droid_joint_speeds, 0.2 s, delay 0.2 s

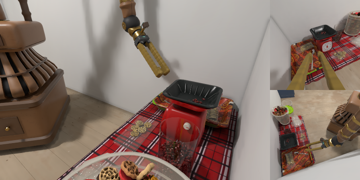R joints -80 62 108 -121 43 -12, 369 892 185, 66 37 -66, 49 -87 0, 26. Camera 1043 641 426, -89 15 -43, 17 98 -1

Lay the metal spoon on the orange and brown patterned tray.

done
